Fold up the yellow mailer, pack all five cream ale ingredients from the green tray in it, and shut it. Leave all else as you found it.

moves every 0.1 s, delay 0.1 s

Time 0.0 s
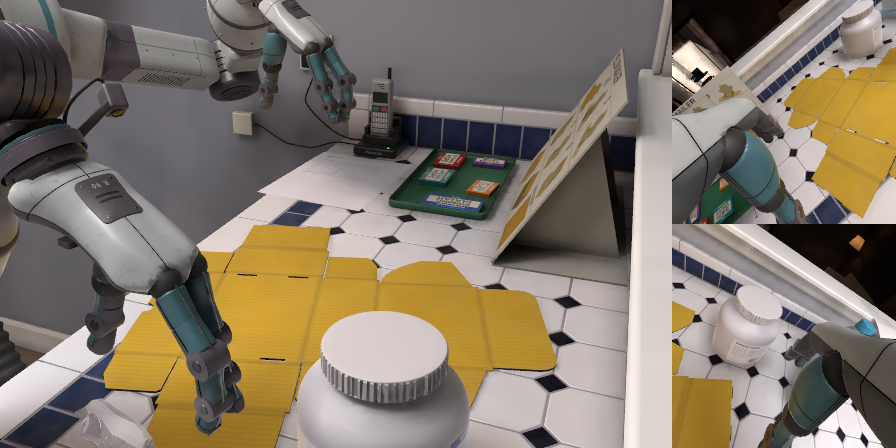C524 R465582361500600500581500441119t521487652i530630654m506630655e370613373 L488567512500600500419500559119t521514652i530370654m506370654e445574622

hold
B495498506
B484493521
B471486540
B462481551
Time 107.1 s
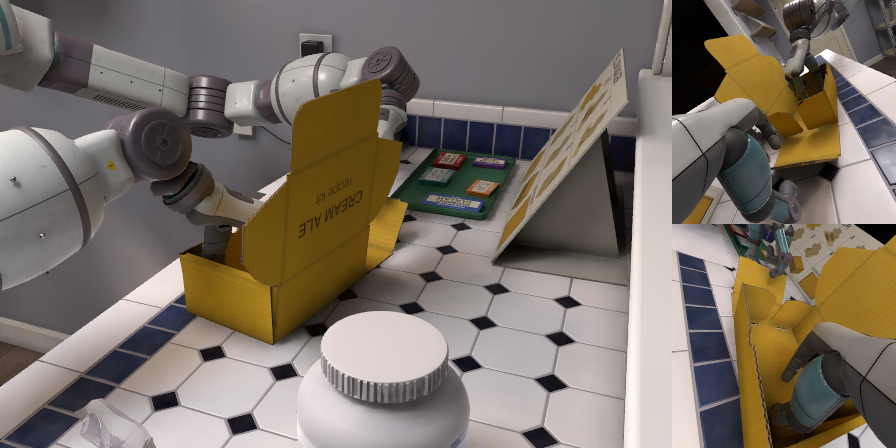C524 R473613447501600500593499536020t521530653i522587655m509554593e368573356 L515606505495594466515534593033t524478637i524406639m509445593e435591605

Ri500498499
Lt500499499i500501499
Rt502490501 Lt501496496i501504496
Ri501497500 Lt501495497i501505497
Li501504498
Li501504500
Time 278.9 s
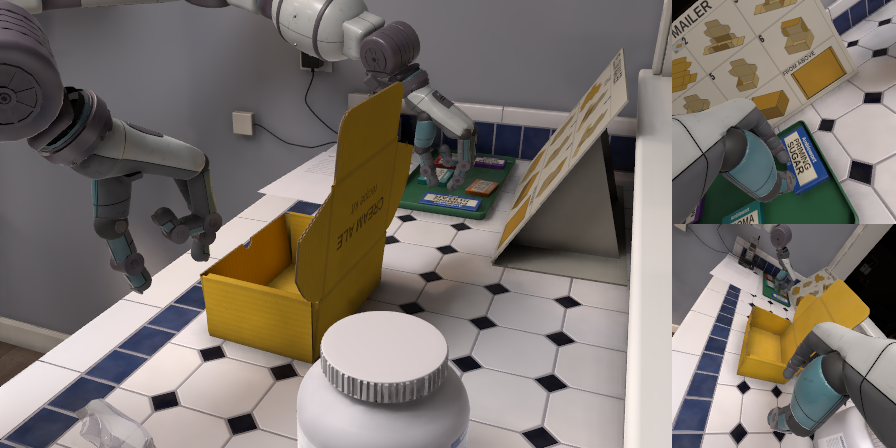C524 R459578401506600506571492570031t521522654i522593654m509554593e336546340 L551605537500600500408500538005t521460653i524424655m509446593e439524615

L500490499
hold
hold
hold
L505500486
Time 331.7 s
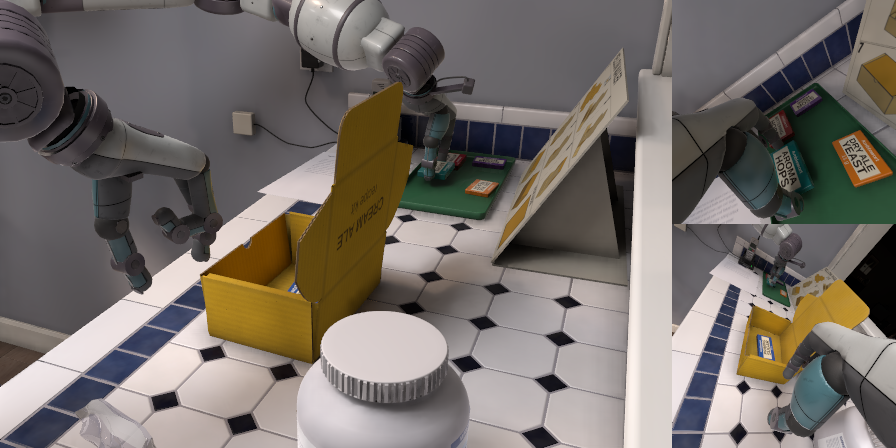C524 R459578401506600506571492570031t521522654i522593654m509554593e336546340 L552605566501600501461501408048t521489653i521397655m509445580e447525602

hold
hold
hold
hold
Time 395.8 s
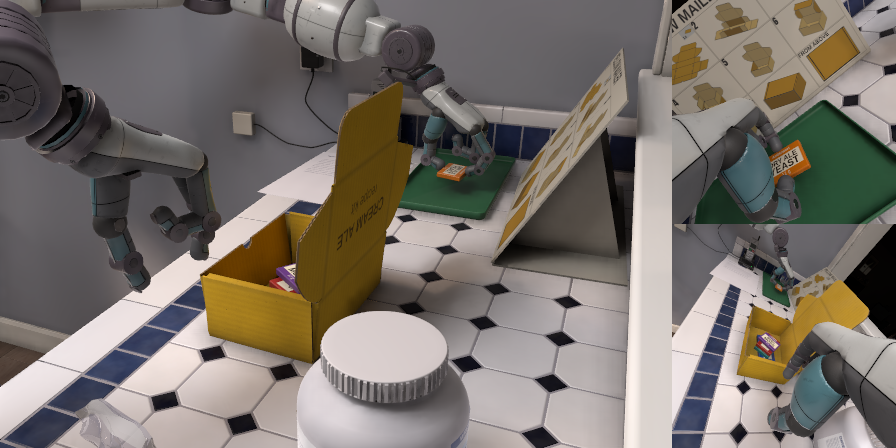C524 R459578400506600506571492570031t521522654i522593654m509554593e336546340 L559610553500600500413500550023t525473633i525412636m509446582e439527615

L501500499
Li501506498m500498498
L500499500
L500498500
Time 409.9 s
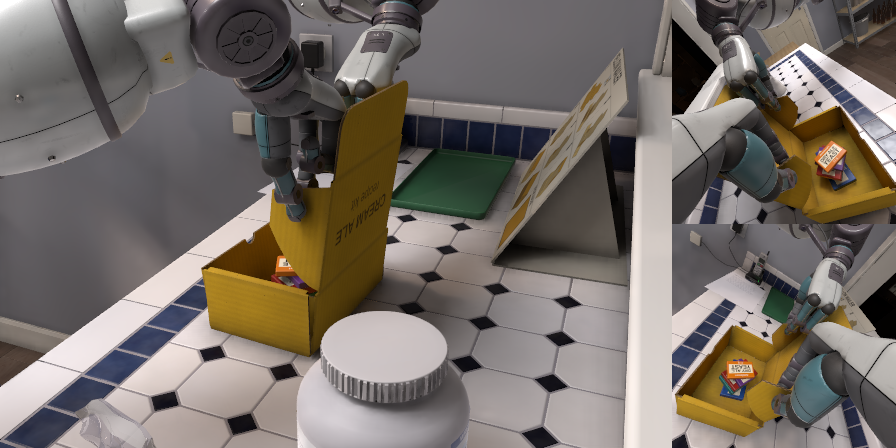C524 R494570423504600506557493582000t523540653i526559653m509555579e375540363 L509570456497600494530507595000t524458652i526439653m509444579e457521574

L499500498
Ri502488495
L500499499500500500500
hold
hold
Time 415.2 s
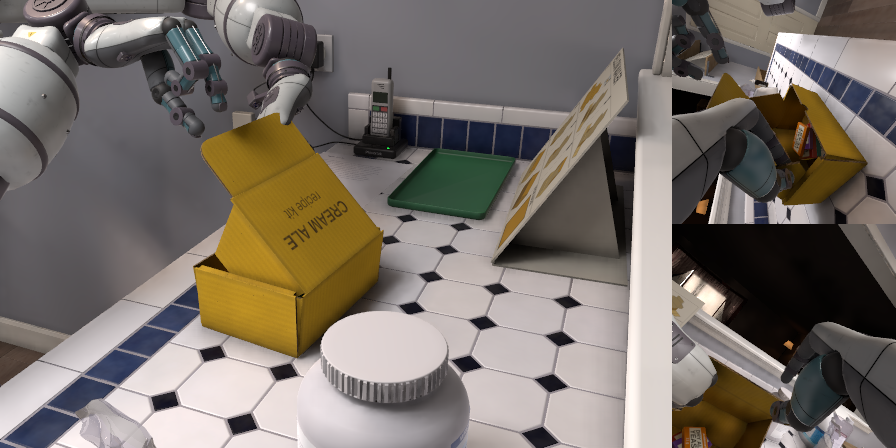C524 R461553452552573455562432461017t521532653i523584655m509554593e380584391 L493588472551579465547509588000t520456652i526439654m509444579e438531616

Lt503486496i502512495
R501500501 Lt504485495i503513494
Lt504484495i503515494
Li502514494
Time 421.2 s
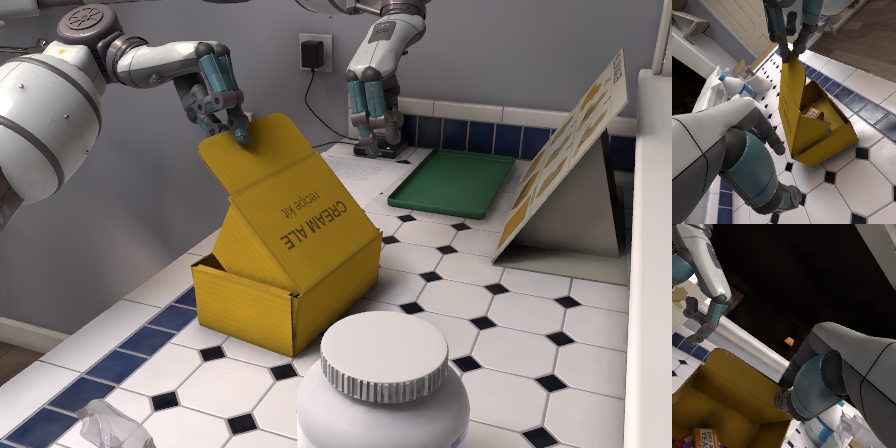C524 R470561452550574455562433459000t521546653i525563655m509555579e380587393 L522571478508599493546502589032t522479653i522407655m509446592e456521577

L513505453508501510500e515498420
L498510448507501509500t500499500e509501429
L487512448506501507500e504504442
L480512451505501506500e502505452
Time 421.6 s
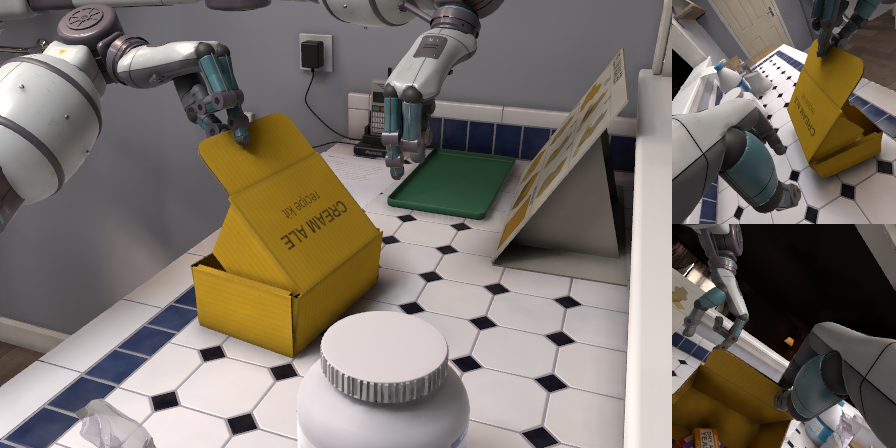C524 R470561451550574455562433459000t522546653i525563655m509555579e380586393 L523575456491600504548500588031t522478653i522407655m509446592e461522546

L478511453504501506500e499505457
L478513454504501506500e497507456
L478516455504501506500e496510455
L480521462503501506500e495512462
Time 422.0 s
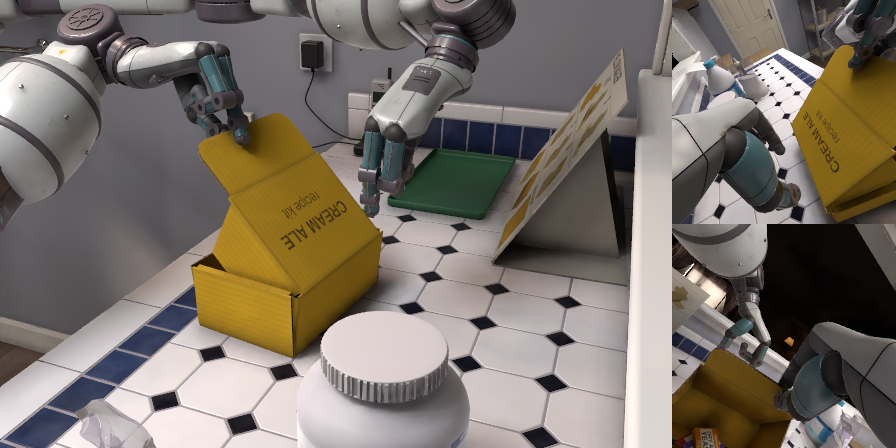C524 R470561451550574455562433459000t522546653i525563655m509555579e379586393 L513580437482598511550500587031t522477653i522407655m509446592e459525527

L485529478e498515480
L490535493e500517499
L493537502500500500500e500518508
L494534505e500518508
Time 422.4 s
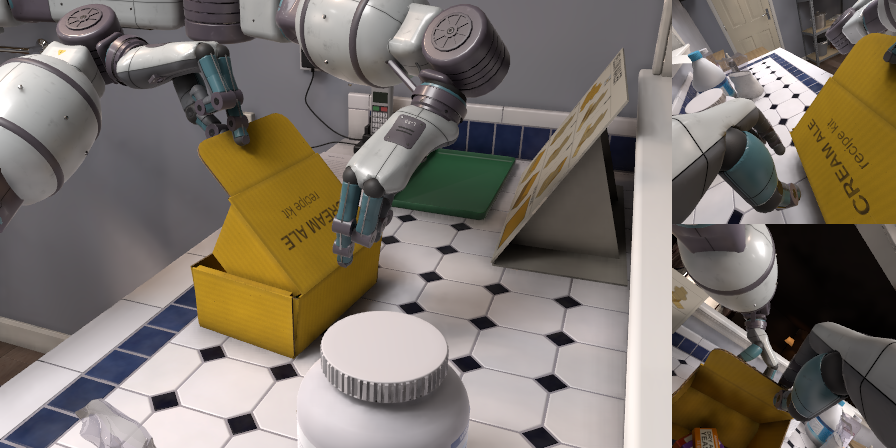C524 R470561451550574455562433459000t521546653i525563655m509555579e379586393 L508594432479597513550499586030t522477653i522407655m509446592e458532523

L497520502e500510506
hold
hold
hold
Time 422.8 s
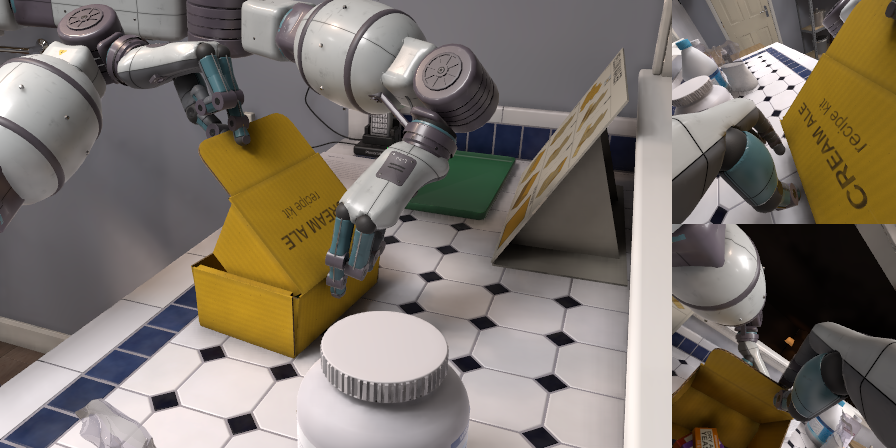C524 R470561451550574455563433459000t522546653i525563655m509555579e379587393 L507599432479597513550500586030t522477653i522407655m509446592e458534525

hold
R500501500497500495500 L500500500
R500501501494501490500 L500500499499501500500t500504500i500496500
R499502501493501488500 L500499499t500507500i500492500
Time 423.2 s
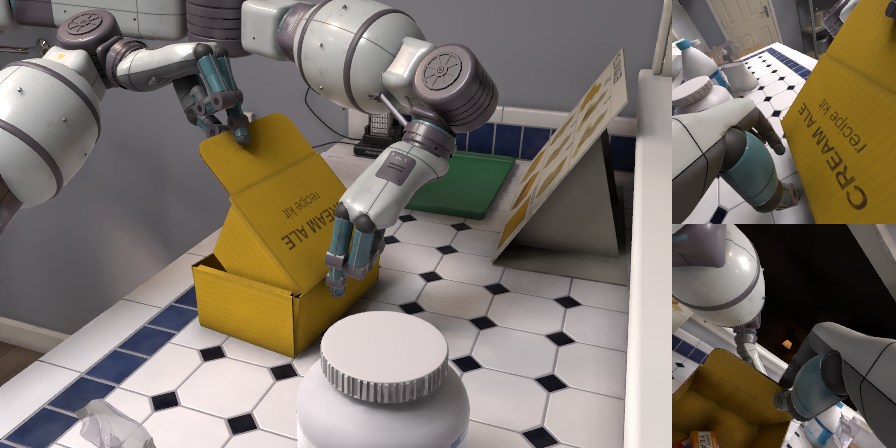C524 R470561452556567451556426463000t521546653i525563655m509555579e378587392 L507599432479597512551500586033t522479653i522405655m509446592e458534525

R500502500493501488500e492507497 L499499499t500510500i500490500
R500503500494501489500e488516502 Lt500511500i500489500
R499504501494500490500e486523506 Lt500511500i500489500
R499504501494500491500e485523506 Lt500511500i500489500
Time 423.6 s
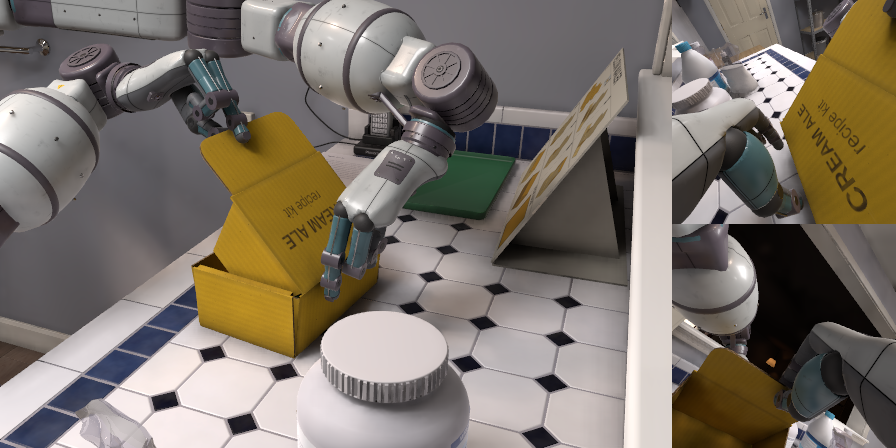C524 R470561452564555446545416468000t521547653i525564655m509555579e374593392 L506598432479597512551500586051t522491653i522392655m509446592e458534525

R499504501494500491500e487517503 Lt500511500i500490500
R499504501494500490500e486515502 Lt500511500i500490500
R498506501494500490500e484519504 Lt500509500i500492500
R498506501494500491500e487515501
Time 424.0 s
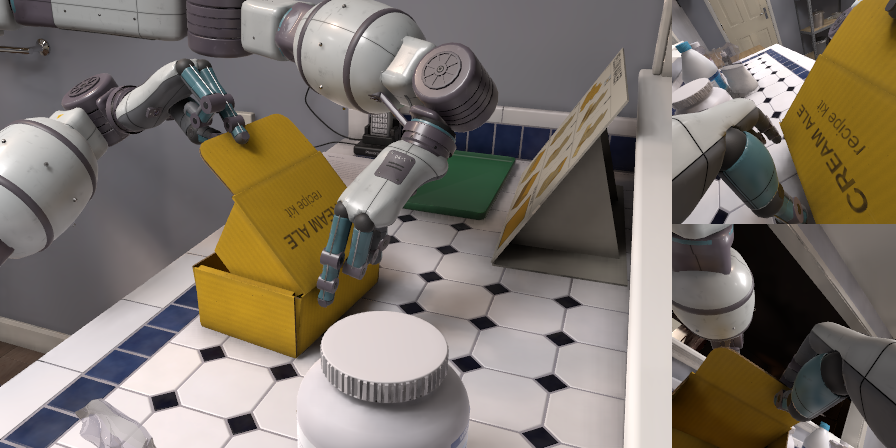C524 R469562452570540441532408476000t521547652i525564655m509555579e368600394 L506598432479597512551500586074t521506653i521377655m509446592e458534525

R498506501494500491500e491506496
R498507501494500490500e493502494
R498508501495500490500e494501494
R498509502495500491500
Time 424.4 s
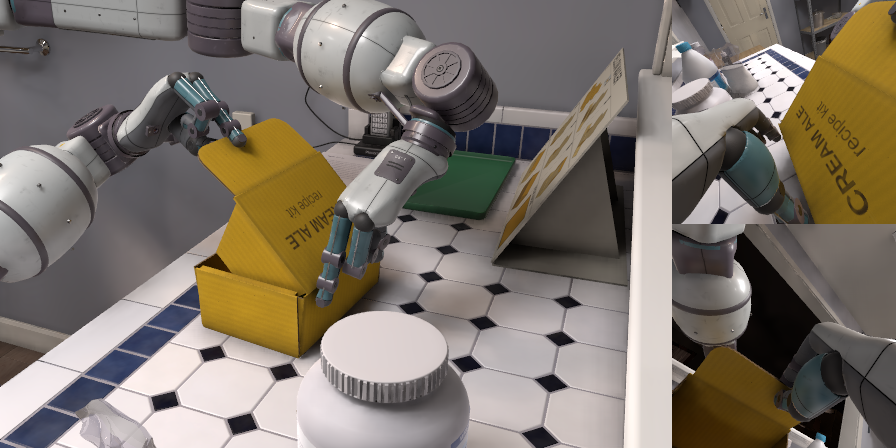C524 R468564452575526439519403483000t521547652i525564655m509555579e365602393 L506599432479597512551500586075t521507653i521377655m509446592e458534525

R498507502494500491500
R499505501
hold
L500500500500501500500
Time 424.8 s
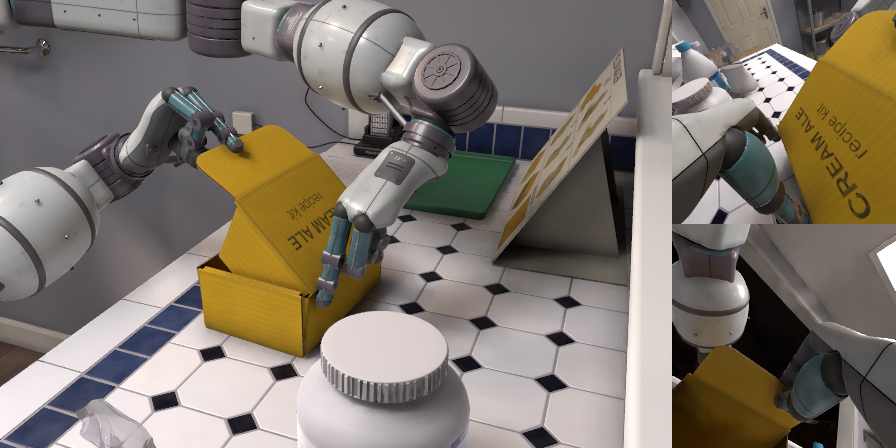C524 R468565453576519438514402487000t521547652i525564655m509555579e364603392 L506598432479597512551500586075t521507653i521377655m509446592e458534525

hold
Li500500499
R501501500499499499500
R500502500498499496500 L500500502500499500500
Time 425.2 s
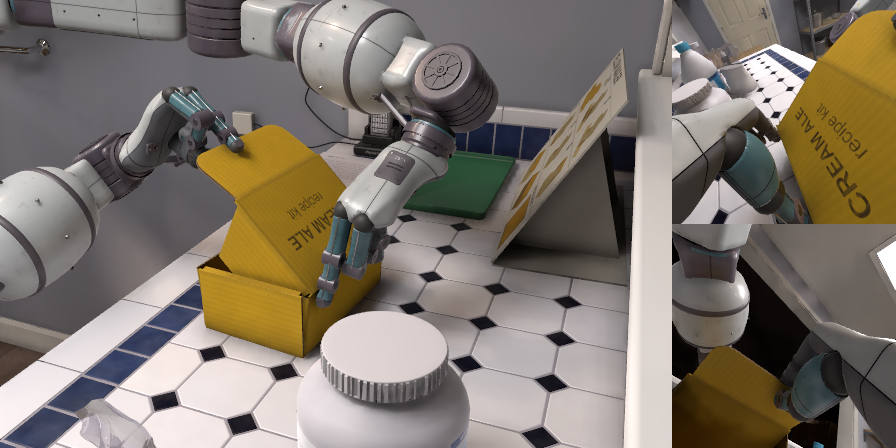C524 R468566453577518438513402487000t521547652i525564655m509555579e364603392 L506598432479597512551500586073t521507653i521381656m509446592e458534524

R500503500496498494500 L500500503500498500500i501497498
R500503501495498493500 L501500504500498500500i501495497
R500503500495498492500 L500500504500498500500i501493496
R500503500497498494500 Li501494498
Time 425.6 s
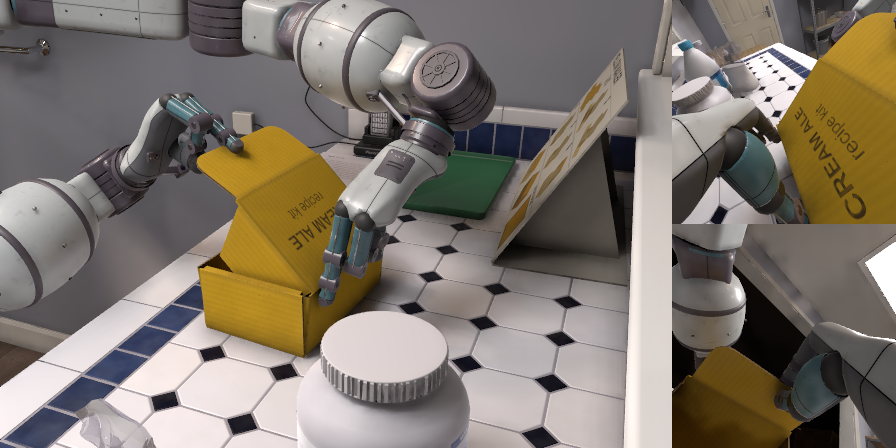C524 R468566453579508439505400493000t521547652i525564655m509555579e363602390 L507598433479597512549500587074t521507653i521378654m509446592e459534528

R501503500498499497500 Lt500495501i500503502m500500499
R501503500 Li500507503m500501496
R501503500499500498500 Lt501497501i500506502
R502504499t505520493m500501500 Lt501499500m500500496
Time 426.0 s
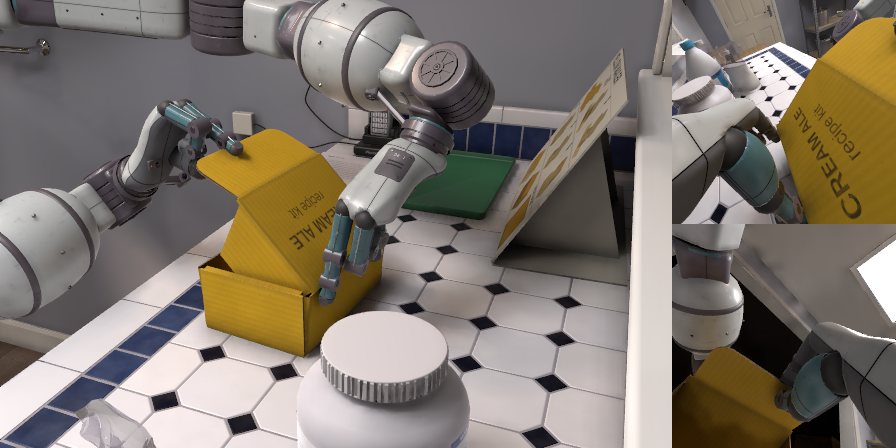C524 R468567453580505440502400494000t521547652i525564655m509555579e362603390 L506598434479597511548500588070t520504654i520380655m509446589e459534528

R502504499 Li501501500
R502505499499500500500e501497497 Lt501497501i501503501m500499497
R502505499 Lm500500497
R503506499500500501500 Lt502499500i501502500m500500497
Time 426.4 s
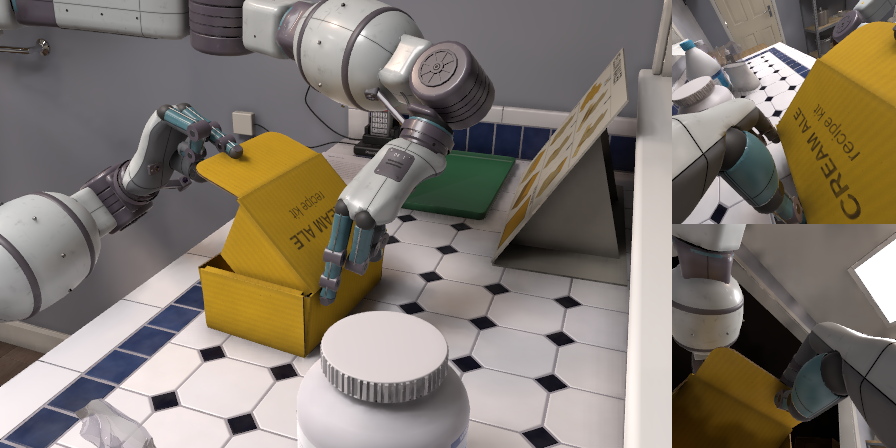C524 R467569454580504440501400494000t521548652i525564655m509556579e362602390 L506598434479597511548500588069t519503654i520380656m509446585e459534528

R503507499500500502500 Lt502497500i501504501
R503506498501500503500 Lt502493501i502507501m500499498
R504506498 Lt502492501i502506501m500499497
R504505498 Lt502496501i501502500
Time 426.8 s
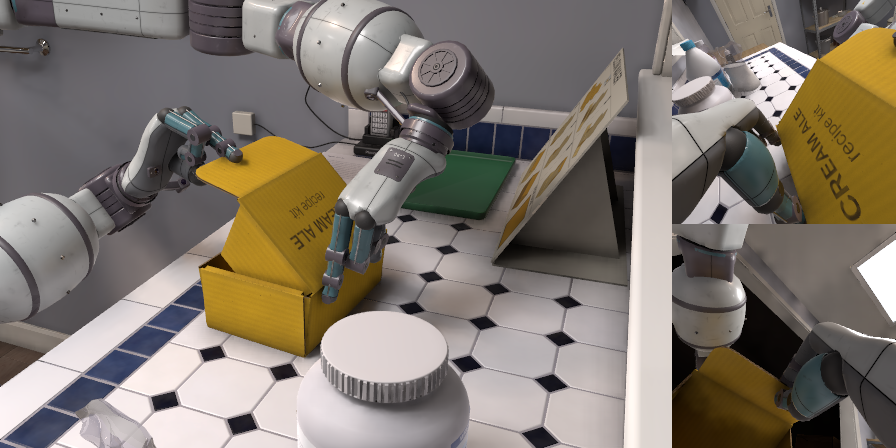C524 R467570454580507440503400493000t521548652i525565655m509556579e362603390 L507598433479597511548500588061t519498655i520390657m509445582e459534528

R504504498500500501500 Lt502500500i501497499m500499497
L500501501t502502500i501494499
R503503498 Lt502503500i501493499m499500500
Lt502504500i501492499m500501502
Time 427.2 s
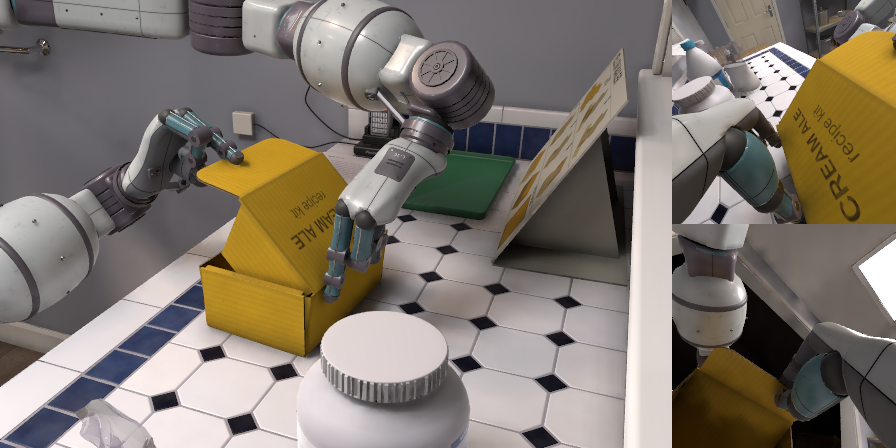C524 R468570454580507440504400493000t521548652i525565655m509556579e362603390 L507598434479597511548500588063t519499655i520387657m508444580e459534528

R504506498500500502500t505517494i504480492 Lm500501503
R505508498501500503500t505516494 Lt502500500i501498499
R505509497501500503500t504516495i502481493 Lt503497500i502501500m500500499
R505509498501499503500t502516494 Lt503495501i501502500
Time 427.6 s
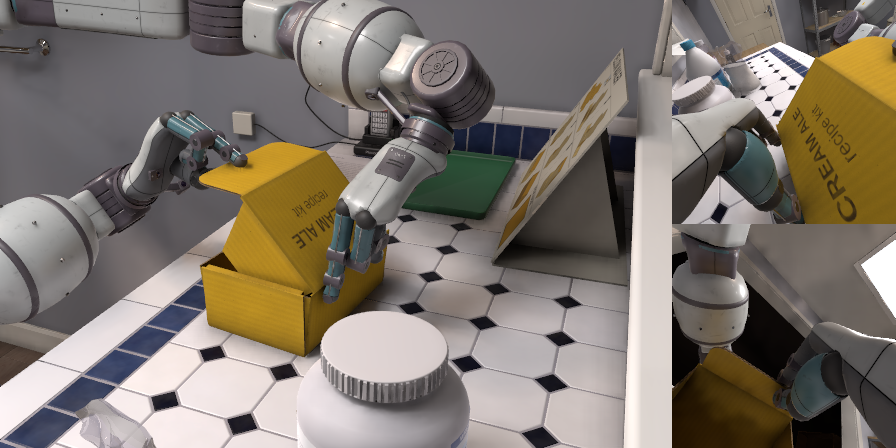C524 R468572453580509441506400492000t524547653i529565656m509556579e361604390 L507598434479597511548500588064t518501654i520388657m509445582e459534528

R506510498501499503500 Lm500499497
R505510497501500503500 Lt503498500i501497499
R505509496501500503500t504517494i503484494 Lt503500500i501495499
R505509496502500503500 Lm500500499
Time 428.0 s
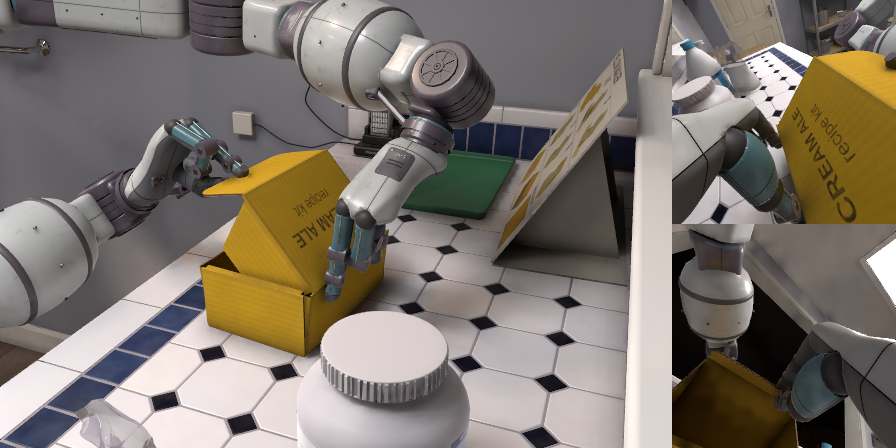C524 R469575453580512442509401491000t522545653i525564655m509556579e360605390 L507598434479597511548500588061t519499654i520391657m509444579e459534528

R506510496e501500500 Lt503501500i501494499
R507511496501501503500 Lt503502500i501492499m500500501
R508511495 Lt503503500m500501503
R508511495 Lt503504499i501492498m500501504
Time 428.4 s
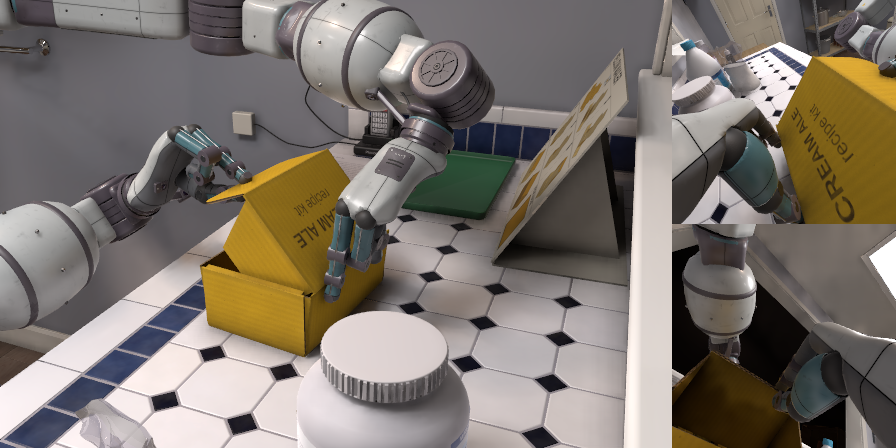C524 R470577453580513442509401491000t523543654i526566655m509556579e360605390 L507598434479597511548500588062t518499654i520388657m509445580e459534528

R506510496502500503500 Lm500501504
Lt504503500
Lt504504500i502493498m500500502
Li502492498m500500502
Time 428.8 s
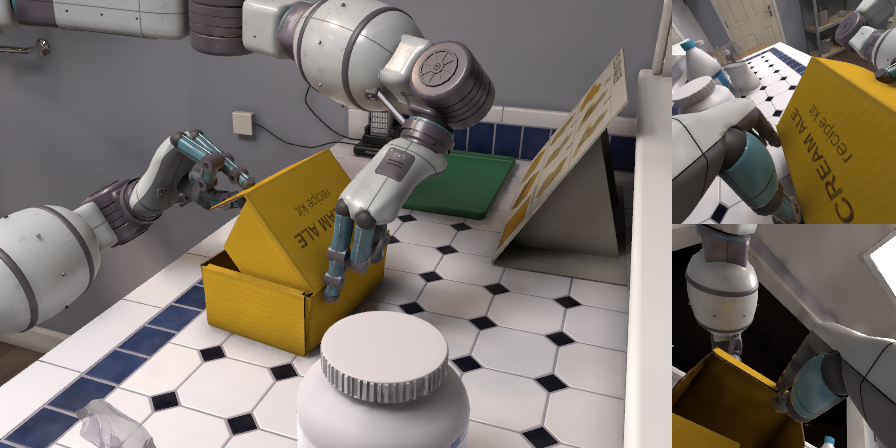C524 R471579452580513442509401490000t523542654i525567656m509556579e360605390 L507598434479597511548500588064t518501654i520388657m509445584e459534528

R505505497501501504500t502516495i502486495 Lt504505499i502491498m500500503
R503507498t500505499i500495499 Lm500500503
R501508499t500499500i500499500 Lt504504500
R499508500502501503500i500499500 Lm500500502
R499506500502502503500i500499500
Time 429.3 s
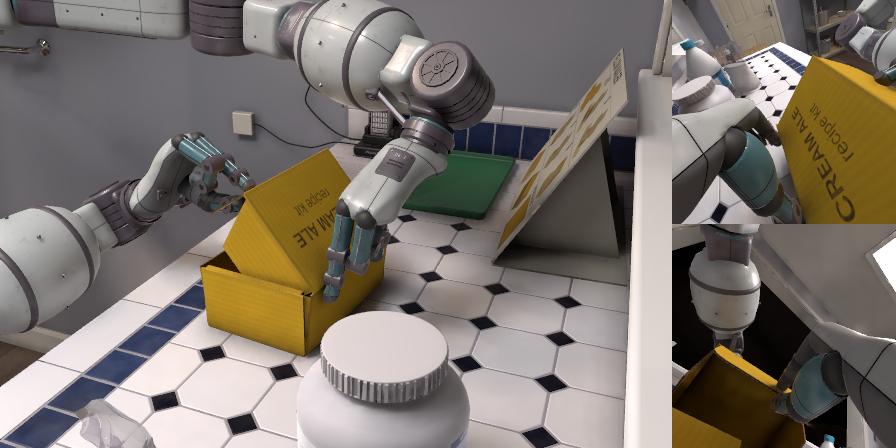C524 R470581453580516441512401489004t523539654i525571657m509556579e359606391 L507598434479597511548500588068t519504654i521386657m509446588e459534528

R500506499502501503500t500500499 Lt502500500i500494499
R502506498501500503500t500498499i500503500 Lt502496501i501498500m500500498
R504506497501500503500t500496499i500508499m500499504 Lt502495501i501500500m500500496
R505506497502501503500t499497499i499507497m500500507
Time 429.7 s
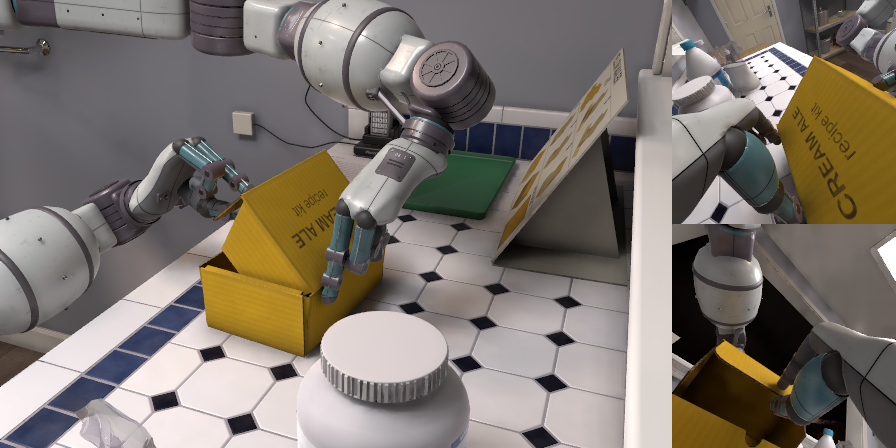C524 R470583453579519441514402488007t523537654i524573657m509556579e359607392 L507598434479597511548500588068t520503654i521383656m509446588e459534528

R505507498502501504500t499499500i499505497m500500507 Lm500500496
R504507498502500505500t499502500i499501497m500501505e500499500 Lt502499500m500500496
R504506497503500505500t500504500i500498498m500500503e500498499 Lt502500500i501499500
R503506497503500505500t500504500i501495499m500500503 Lt502501500i501498500
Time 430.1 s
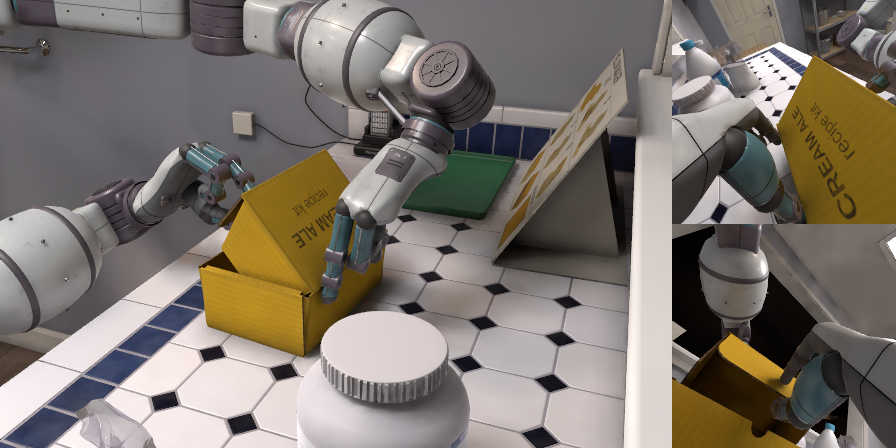C524 R472585452577524441519403485012t522536653i523582654m509556587e359607392 L507598434479597511548500588066t520501654i521384656m509445582e459534528

R502507499505500509500t500504500i501494500 Lt502502500i501497499m500500501
R500506500507500513500t500503499i500502500m500499504 Lt501503500i500497499m500500503
R499504500508500515500t501513496i501492498m500499501e501503504 Lt501501500i500499500
R499505500508500516500t502522493i503483495m500499496e502502504 Lt502499500i501499499
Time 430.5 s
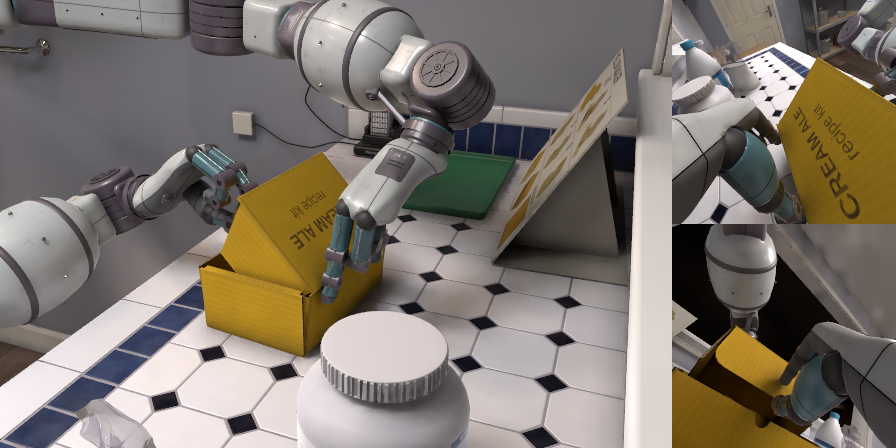C524 R472588452572542445535409476003t522544652i524580653m509555591e358608394 L507598433479597511548500588067t519503654i521384657m509446584e459534528

R500504500508500516500t502523492i503479494m500500496e503501506 Lt502495501i501502500m500499499
R500502501509500516500m500500496e504501507 Lm500500497
R499501501509500516500i502488496m500500496 Lt502499500i501500500m500500496
R499500501508500516500t498486504i498511504m499500506 Lt501502500i500498500m500500498
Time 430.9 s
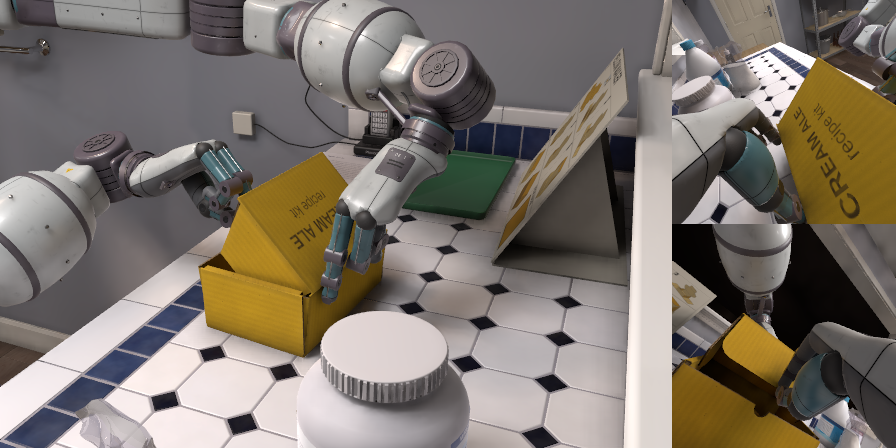C524 R471590452561561450552421467000t523555649i525570651m509555586e360609397 L507598434479597511548500588064t520500655i521385656m509445582e459534528

R499500500508500515500t499486504i499507504 Lt501503499i500496499m500500501
R499500501508500514500t499489503i498508502e509498508 Lt501504499i500496499m500500503
R499500501507500513500t500495501i500499500m500500502 Lm500500504
R499500500506500513500i500498500 Lt501503500i500498500m500500505
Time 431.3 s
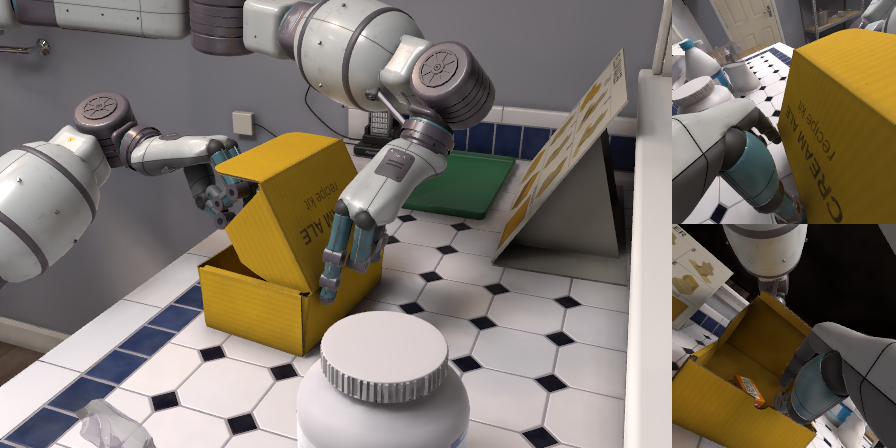C524 R470591453547578459567438459003t521543653i523577655m508555593e364608400 L507598434479597511549500587069t520503654i521381655m509445583e459534528

R499500501505500510500 Lt501502500i500498500m500500504
R498500502504500506500t500497501 Lm500500504
R498501501503500504500 Lt501502499i500498499m500500506
R500500500500500500500 Lt501503499
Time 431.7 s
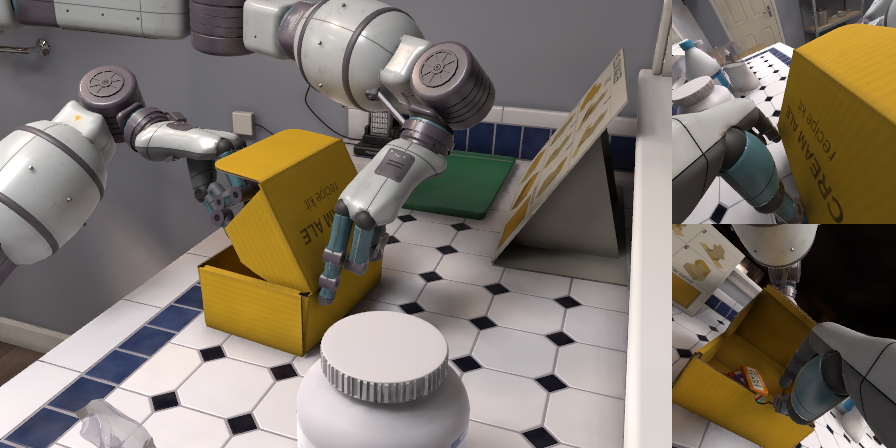C524 R469592453536587465575451455003t522541653i524575655m508554593e365609403 L507598434479597511549500587073t521505654i521378655m509446590e459534528

hold
hold
Lt501502500
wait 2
R500500499500500501500
R500499499501500503500 L500501501t501500500
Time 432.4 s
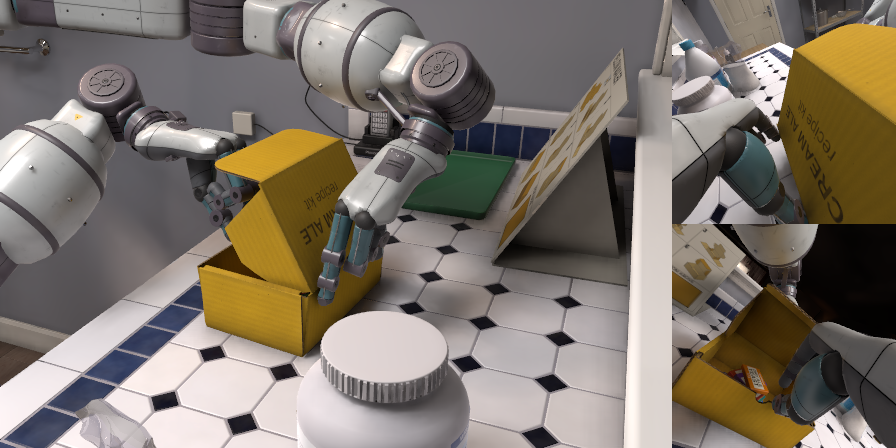C524 R469592453536586464574450455004t522541653i524575655m508554593e365609403 L507598434479597511549500587077t521508653i521377654m509445593e459534528

R500499500501500503500 L500502501500499500500
Lt502499500
hold
hold
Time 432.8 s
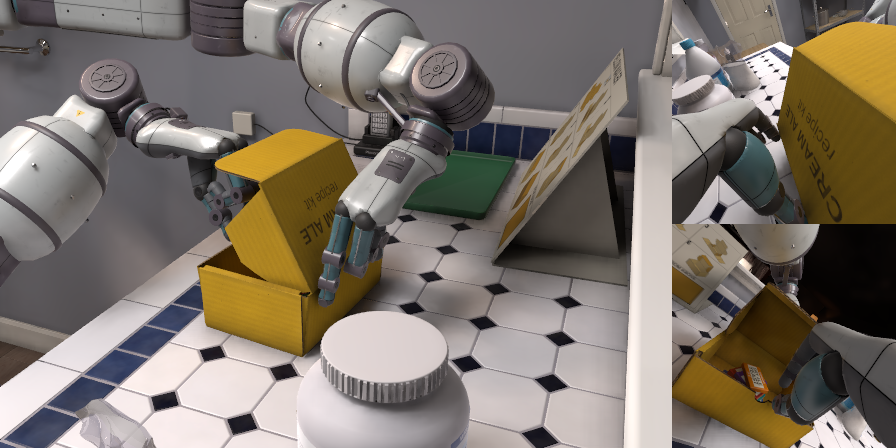C524 R469591453534587465576453455004t522541653i524575655m508554593e366608403 L507599434479597511548500588076t521508653i521377654m509445593e459534528

hold
Lt501499501
hold
L499499499
hold
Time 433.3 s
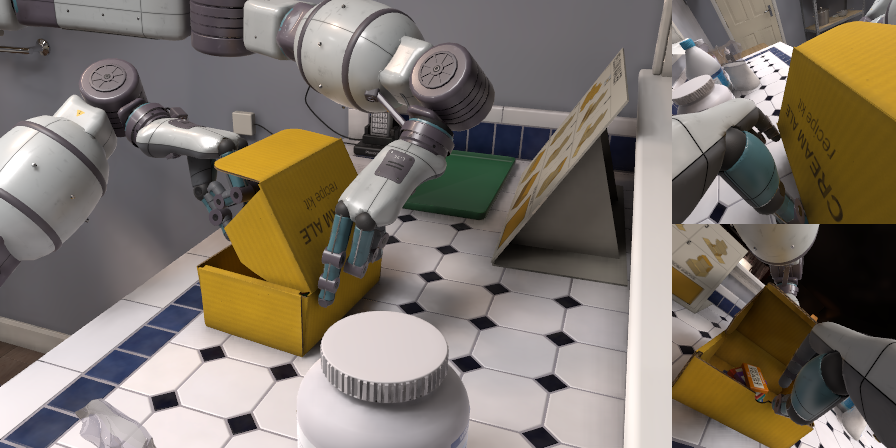C524 R469591453534587465575452455004t522541653i524575655m508554593e366608403 L506599434479597511548500588076t521508654i521377654m509445593e459534528

hold
Lt501499500
hold
R495497502t500497500i500503500
R482487510t500494500i499506500
